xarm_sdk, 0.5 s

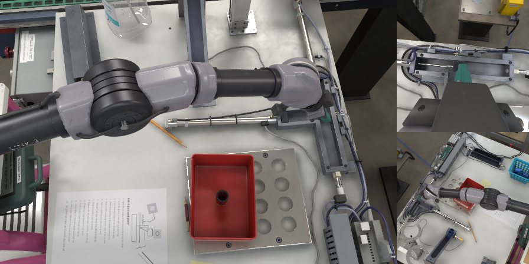R 1131 61 48, 50 0 -86, 0 -100 0, 0. Camera 757 -337 1037, 4 36 -93, 100 -9 0
arm.set_servo_cartesian([1131.1, 60.6, 48.0, 180.0, -30.3, -0.1])
arm.set_gripper_position(0)

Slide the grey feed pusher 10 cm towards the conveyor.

arm.set_servo_cartesian([1081.2, 53.7, 133.8, 180.1, -29.7, -0.2])
arm.set_gripper_position(850)
